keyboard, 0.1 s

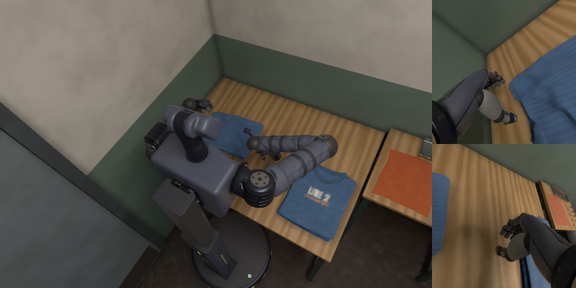R 56 1316 765, -13 99 -6, 88 14 44, 26, tips 15 26 124, 21 67 126, 5 68 125, -13 68 121, -28 70 109. L -274 1345 1119, 0 100 0, -43 0 -91, 80, tips 15 1 124, 21 -94 125, 4 -94 125, -12 -95 122, -27 -96 107. Base. Camera 2243, -14 83 55, 99 16 0

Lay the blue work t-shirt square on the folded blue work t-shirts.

R> a2 w2 e1 z12 L> d6 r1 s2 e1 x22 thumb 0 -4 0 index 0 3 0 middle 0 4 0 ring 0 3 0 little 0 4 0
